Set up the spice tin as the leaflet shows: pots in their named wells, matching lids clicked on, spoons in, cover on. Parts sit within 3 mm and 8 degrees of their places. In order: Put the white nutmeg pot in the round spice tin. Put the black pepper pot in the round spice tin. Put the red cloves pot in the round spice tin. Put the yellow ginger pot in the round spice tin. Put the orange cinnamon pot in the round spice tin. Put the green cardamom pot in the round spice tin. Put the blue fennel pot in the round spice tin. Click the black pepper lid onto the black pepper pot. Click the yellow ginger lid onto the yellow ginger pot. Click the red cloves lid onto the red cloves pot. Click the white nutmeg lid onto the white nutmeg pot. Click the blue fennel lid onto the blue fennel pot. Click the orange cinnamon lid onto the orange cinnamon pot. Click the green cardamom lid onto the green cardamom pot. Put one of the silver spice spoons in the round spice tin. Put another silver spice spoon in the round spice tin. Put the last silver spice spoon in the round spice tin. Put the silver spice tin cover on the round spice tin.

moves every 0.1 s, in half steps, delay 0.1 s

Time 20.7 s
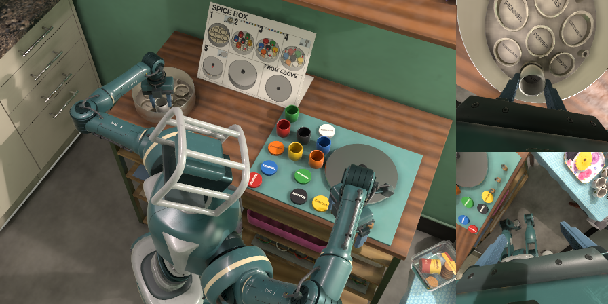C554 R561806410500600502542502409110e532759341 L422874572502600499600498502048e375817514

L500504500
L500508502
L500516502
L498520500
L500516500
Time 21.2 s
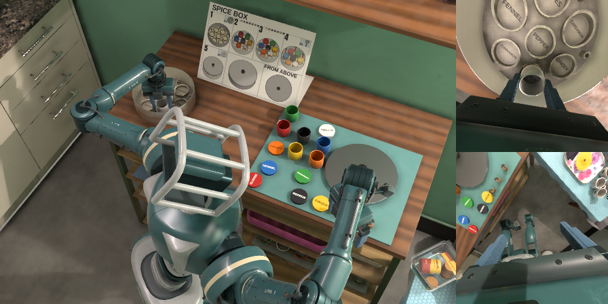C554 R561806410500600502542502409110e532759341 L422877572502600498600498502048e375817514

L500512502
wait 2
L498500502
hold
L500500502502498500514
L500500502502498500512
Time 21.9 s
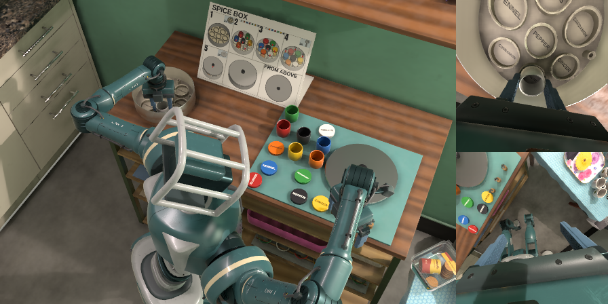C554 R561806410500600502542502409110e532759341 L422878572502600498600498502048e375817514

hold
hold
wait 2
L498492500
L498480500
L500466500
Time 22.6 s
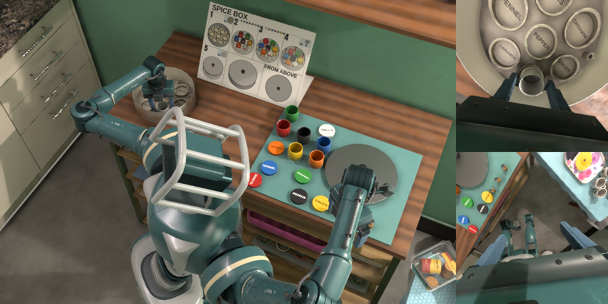C554 R561806410500600502542502409110e532759341 L421877572502600499600498503060e374817514

L504454500e500498502
L512442499e503498508
Re502498498 L526440496500498500504e507494516
L555458488500496500500e516494529
L583478482498494500500e527496544
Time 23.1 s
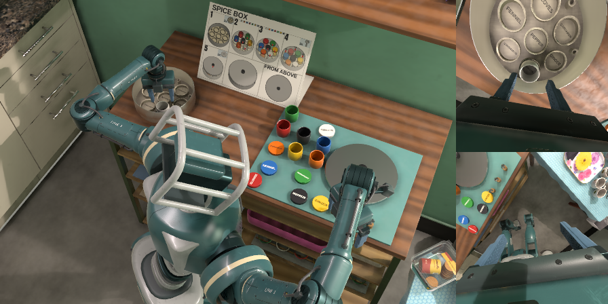C554 R561806410500600502542502409110e532758341 L424864572502600500600498503064e375816515

L597488481498494500500e534498554
L599492481500494500500e540500557
L597492479500494500500
L595494478500494500500
L595494480500492500500
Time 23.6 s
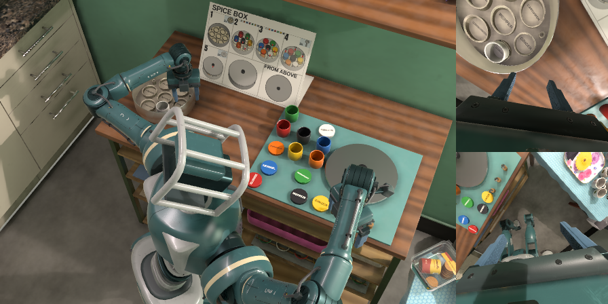C554 R561806410500600502542502409110e532759341 L452860566501600499600499509064e388815533

L595492480500492498500
L597492479500494498500
L599494479500494500505
L601498477500494500500
L601500475500492498500
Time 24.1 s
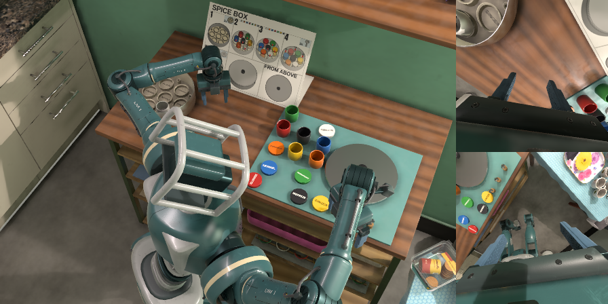C554 R561806410500600502542502409110e532759341 L478858560501600499599499516069e408815548

L596500473500492498497
L592500474500494500500
Re500498500 L590502472500494500500e588500524
L590504472500494498500
L590506470502494498500
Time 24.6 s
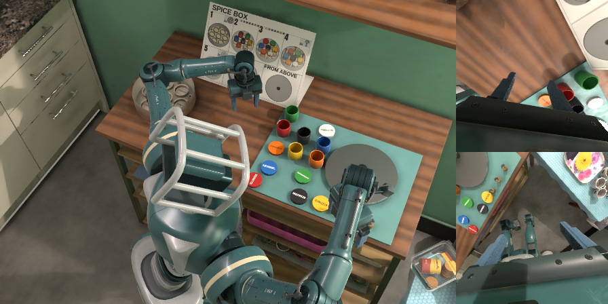C554 R561806410500600502542502409110e532759341 L501859554501600499598499522066e427817555

L592512468500494500500
L592510468500494500504
L594508468500492498500
L592508466500492498500
L590508464500494500500
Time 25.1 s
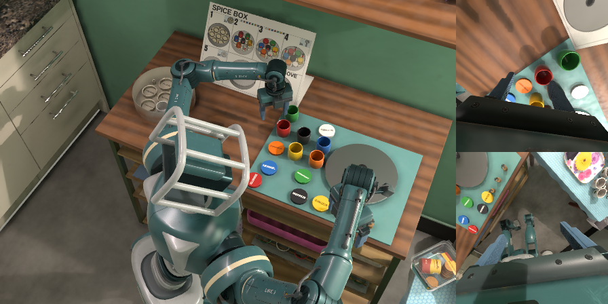C554 R561806410500600502542502409110e532759341 L526861545502600499596499528070e453818556

L584506466502494500500
L576504471502494498500
L559512478500496498503
L539522487e535500486
L520526495500500498495
